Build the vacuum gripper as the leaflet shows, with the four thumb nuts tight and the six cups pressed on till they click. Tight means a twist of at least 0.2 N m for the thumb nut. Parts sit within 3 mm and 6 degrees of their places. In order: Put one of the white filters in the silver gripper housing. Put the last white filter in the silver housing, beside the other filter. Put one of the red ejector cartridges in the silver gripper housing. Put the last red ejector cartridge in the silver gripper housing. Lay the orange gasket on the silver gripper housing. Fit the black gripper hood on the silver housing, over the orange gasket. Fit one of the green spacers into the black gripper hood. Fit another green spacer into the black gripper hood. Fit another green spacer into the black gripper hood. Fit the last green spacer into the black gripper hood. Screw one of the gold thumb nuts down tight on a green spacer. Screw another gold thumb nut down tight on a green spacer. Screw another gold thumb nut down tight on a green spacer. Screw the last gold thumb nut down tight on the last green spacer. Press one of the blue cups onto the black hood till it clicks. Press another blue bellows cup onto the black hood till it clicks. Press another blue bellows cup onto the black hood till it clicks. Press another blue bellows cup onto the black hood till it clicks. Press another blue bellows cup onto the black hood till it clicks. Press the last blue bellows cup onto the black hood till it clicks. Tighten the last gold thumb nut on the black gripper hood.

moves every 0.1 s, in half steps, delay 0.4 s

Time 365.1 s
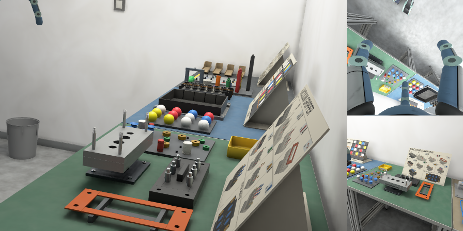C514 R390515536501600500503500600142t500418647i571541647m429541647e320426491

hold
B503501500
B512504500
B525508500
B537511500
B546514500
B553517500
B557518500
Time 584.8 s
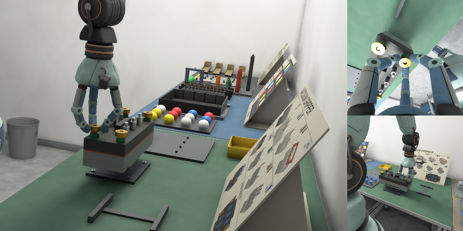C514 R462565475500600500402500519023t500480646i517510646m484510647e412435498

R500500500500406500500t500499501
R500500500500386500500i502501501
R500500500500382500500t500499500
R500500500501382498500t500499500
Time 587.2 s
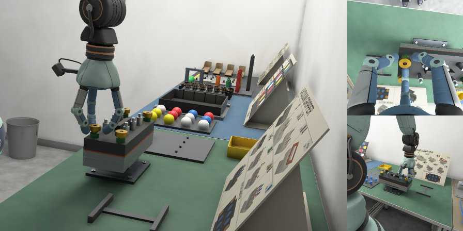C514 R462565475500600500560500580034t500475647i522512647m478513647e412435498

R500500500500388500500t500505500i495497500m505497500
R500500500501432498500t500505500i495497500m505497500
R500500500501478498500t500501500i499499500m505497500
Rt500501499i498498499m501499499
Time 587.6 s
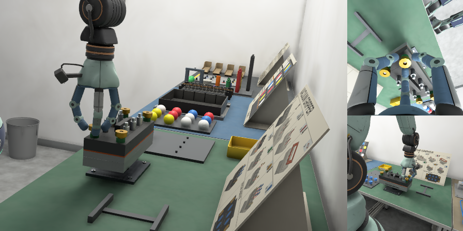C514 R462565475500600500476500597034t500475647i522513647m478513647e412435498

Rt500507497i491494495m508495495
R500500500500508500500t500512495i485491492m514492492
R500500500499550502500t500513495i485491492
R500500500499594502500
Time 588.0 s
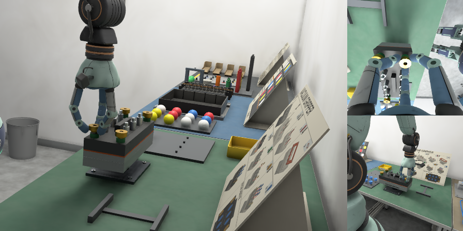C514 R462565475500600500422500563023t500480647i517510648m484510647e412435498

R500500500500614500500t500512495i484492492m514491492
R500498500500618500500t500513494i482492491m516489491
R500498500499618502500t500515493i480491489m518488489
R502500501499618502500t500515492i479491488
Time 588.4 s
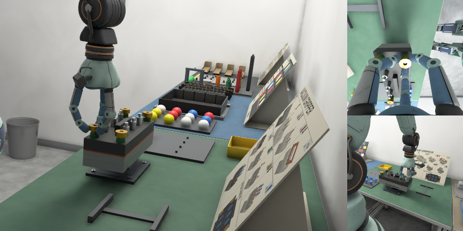C514 R462565475500600500433500574021t500482647i517509647m485509646e412435498

R502500501500618500500
R500498500500616500500
R500498500500616500500
R502498501499618502500
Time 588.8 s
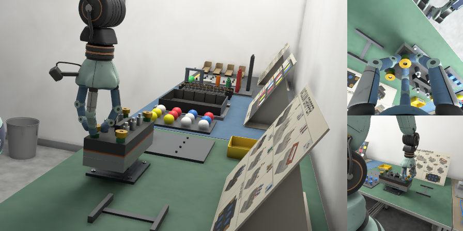C514 R462565475500600500515500599020t500482647i516508647m485509646e412435498

R502498501499618502500
R500498500500616500500
R500498500498620499500
R500498500500618500500
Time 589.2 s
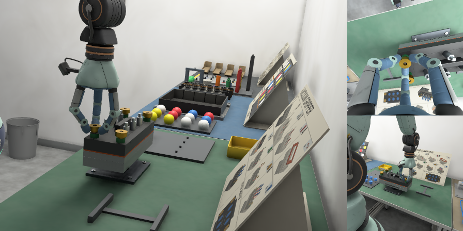C514 R462565475500600500581500559020t500482646i516508646m485509646e412435498

R500498500500618500500i480492490m518488489
R502500501499618502500
R502498501499618502500
R500498500500616500500
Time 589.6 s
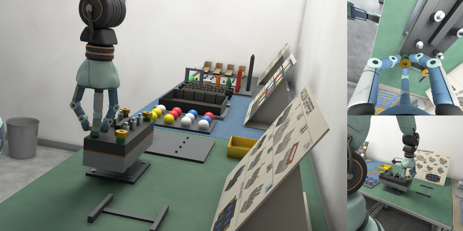C514 R462565475500600500593500463020t500482646i516508646m485509646e412435498

R500500500498620499500
R500498500498618499500
R500498500500618500500
R500500500500618500500
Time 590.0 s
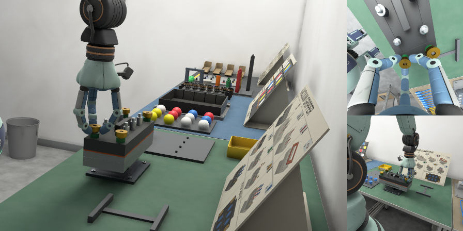C514 R462565475499600500530500404020t500482646i515509647m484509647e413436498

R500500500500618500500
R500498500500618500500t500511495i485493492m515491492
R500498500499618502500t500504499i495498498m505497498
R502500501499610502500t500499500i501501500m499500500
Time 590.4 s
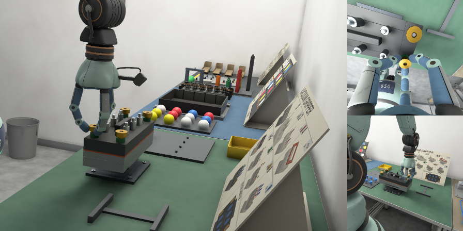C514 R462565475500600500443500418020t500482646i515509647m484509647e412435498

R502500501500566500500t500497500i502502500m497501500
R500500500500522500500t500495500i503502500m495502500
Rt500494500i504503500m494503500
Rt500496500i504502499m496502499
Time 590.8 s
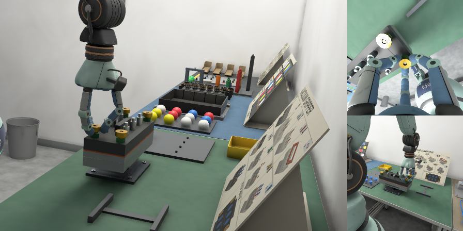C514 R462565475500600500400500494021t500482646i516509647m484509647e412435498

R499500502500492500500i502501500m498501500
R500500500500450500500i501500500
R500500500500404500500
R500500500501384498500
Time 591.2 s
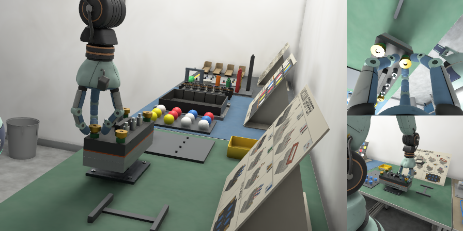C514 R463565475500600500403500524030t500477647i520512647m480512647e412436498

R500500500501382498500m501500500
R500500500500384500500
R500500500500384500500
R500500500500382500500
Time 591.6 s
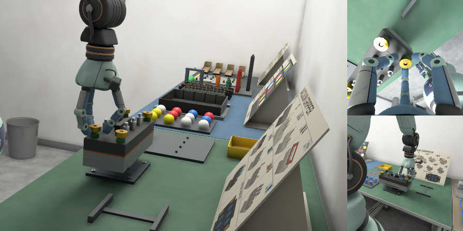C514 R462565475500600500401500487035t500475646i522513647m478513647e412436498

R500500500502382501500
R500500500502380501500
R500500500501380498500
R500500500501384498500
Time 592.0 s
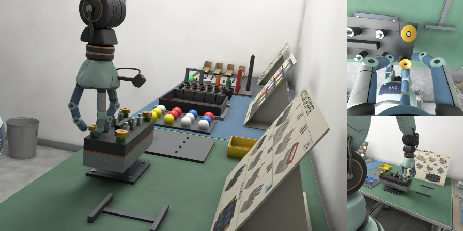C514 R462565475500600500439500421034t500475646i522512647m478513647e412435498

R500500500500384500500
R500500500500382500500
R500500500502380501500
R500500500502382501500
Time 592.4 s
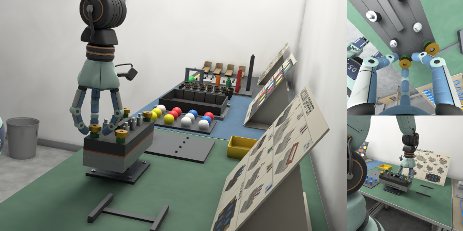C514 R462565475500600500525500403034t500475646i522512647m479513647e412435498

R500500500501382498500
R500500500501382498500
R497500500500384500500i503498500
R499502502500382500500
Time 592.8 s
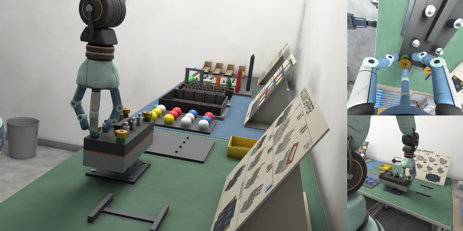C514 R462565475500600500595500469034t500475646i522512647m479513647e412435498

R500500500500382500500
R500500500500382500500
R500500500500380500500
R500500500500382500500
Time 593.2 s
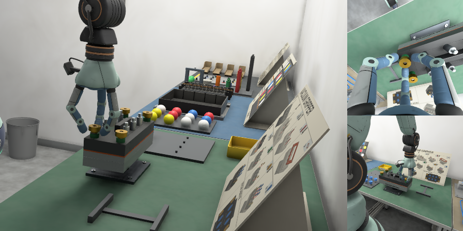C514 R462565475500600500584500555034t500475646i521512647m479513647e412435498

R500500500500382500500t500505500i496498500m505497500
R500500500501382498500
R500500500501390498500t500505500i496498500m505497500
R500500500500432500500t500505500i496498500m505497500
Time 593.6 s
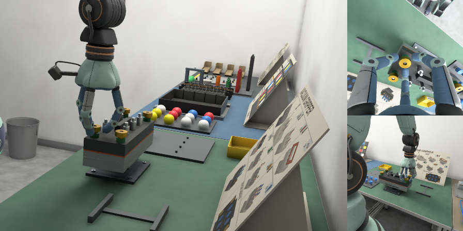C514 R462565475500600500509500600034t500475646i522512647m479513647e412435498

R500500500500478500500t500505500i496497500m505497500
R500500500500496500500t500499500i498499500m501500499
Rt500505497i493496496m508496495
R500500500500508500500t500511494i486492492m516492491
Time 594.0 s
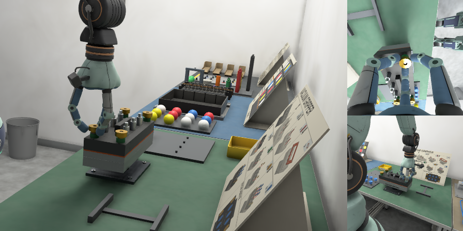C514 R462565475500600500429500570025t500479647i518511647m483510647e412435498

R500500500500550500500m515492492
R500500500500594500500
R500498500500616500500t500511496i486492493m514492493
R500498500499616502500t500512494i484491491m516491491
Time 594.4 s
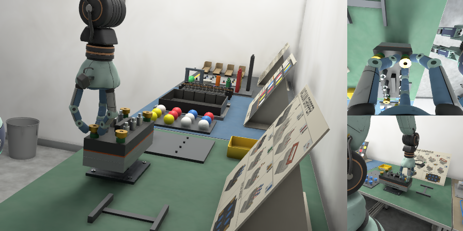C514 R462565475500600500422500563022t500481647i517510647m484509647e412435498

R500500500499618502500t500514494i482491490m518491490
R499500502500618500500t500515493i481490489m519490489
R499498502500618500500
R499498502499620502500
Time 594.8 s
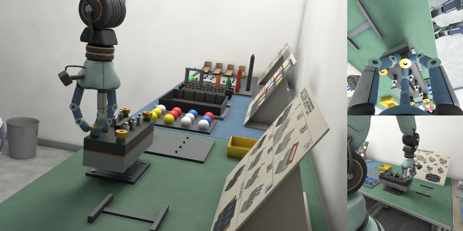C514 R463565475500600500471500596020t500482646i517509646m485508646e412435498

R499500502499616502500
R499500502500616500500
R500498503500618500500
R500498503500618500500
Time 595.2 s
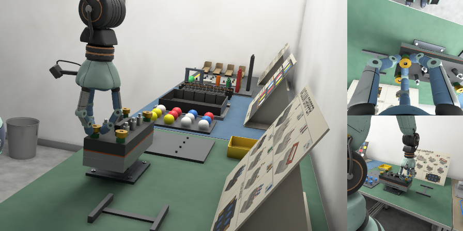C514 R463565475500600500547500588020t500482646i516509646m485508646e412436498

R500500503500618500500
R500500503500618500500
R502498501499620502500
R502498501499620502500
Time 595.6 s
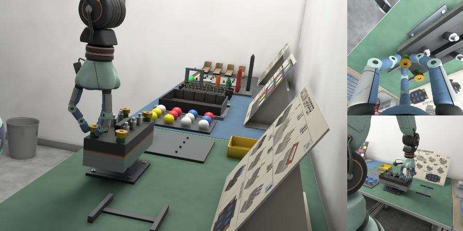C514 R462566475500600500600500507020t500482646i516509646m485507646e412436498

R502500501498618499500
R502500501498618499500
R502498501500618500500
R503498500500618500500
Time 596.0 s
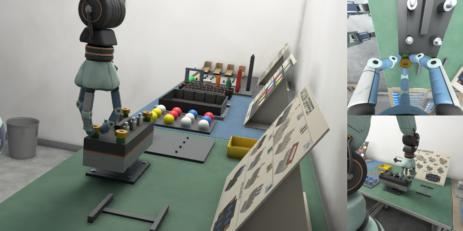C514 R462566475499600500568500426020t500482646i516509646m485508646e413436498

R503500500500618500500
R503500500498618499500i482489489m520492489
R503498500497618500500
R501498498499620502500t500511495i486491492m515493492
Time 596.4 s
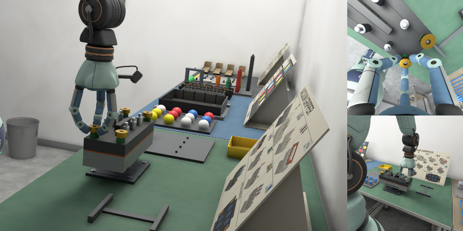C514 R462566475500600500484500401019t500482646i516509646m485508646e413436498

R501500498500618500500t500504499i495497498m505497498
R501500498500608500500t500499500i500501500m499500500
R500500500500568500500t500497500i502502500m497501500
R500500500500522500500t500495500i504503500m496502500
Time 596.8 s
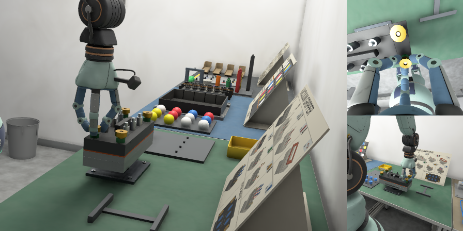C514 R462566475500600500413500451020t500482646i516509646m485508646e413436498

Rt500494500i504503500m494503500
Rt500496500i503502500m496503500
R500500500500492500500
R500500500500450500500
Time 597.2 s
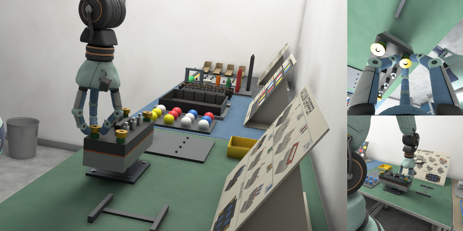C514 R462566475500600500402500522024t500480646i518510647m483509647e413436498

R500500500500406500500
R500500500500386500500
R500500500500382500500
R500500500501382498500
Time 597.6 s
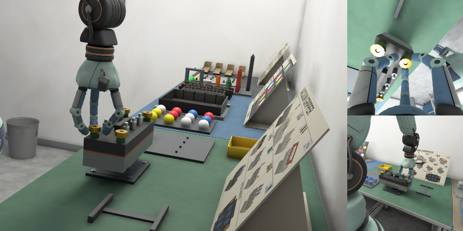C514 R462566475500600500403500523034t500475646i521513646m479512647e412436498

R500500500501382498500
R498500499500380500500
R500500500500382500500
R500500500500382500500
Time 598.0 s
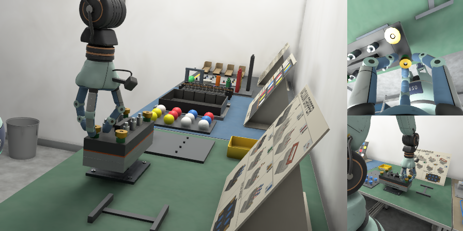C514 R462566475500600500411500455034t500475646i522513646m478513647e413436498

R500500500502382501500
R500500500502384501500
R500500500501384498500
R500500500501382498500
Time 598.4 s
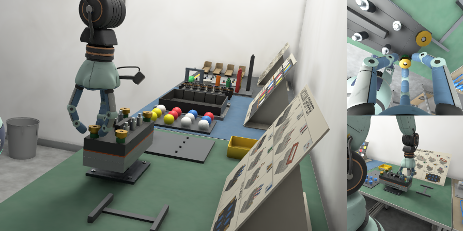C514 R462566475500600500491500400034t500475646i522513646m478513647e412436498

R500500500500382500500
R500500500500382500500
R500500500502384501500
R500500500502384501500
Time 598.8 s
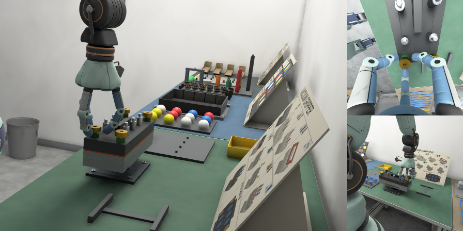C514 R462566475500600500572500431034t500475646i522513646m478513647e412436498

R499502502500384500500
R499502502500382500500i506499502
R500500500500382500500i502499501
R500500500501382498500
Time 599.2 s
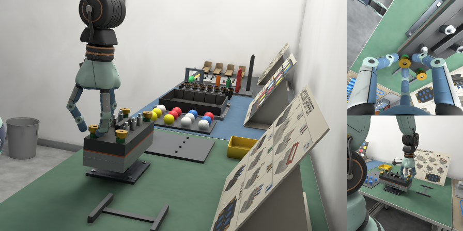C514 R463565475500600500600500503034t500475646i521514646m478513647e412436498

R500500500501380498500i499500500
R500500500500382500500
R500500500500382500500t500504500i495498500m505497500
R500500500500382500500i495497500
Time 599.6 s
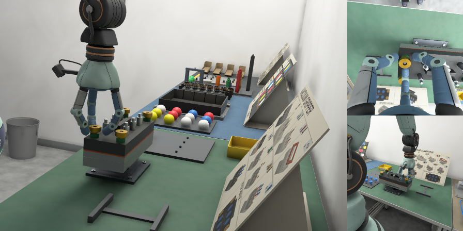C514 R462566475500600500552500586035t500475646i522512647m478513647e413436498

R500500500500390500500t500504500i495497500
R500500500500432500500t500504501i495497500m505497500
Rt500504500i499499499m501500500
Rt500505500
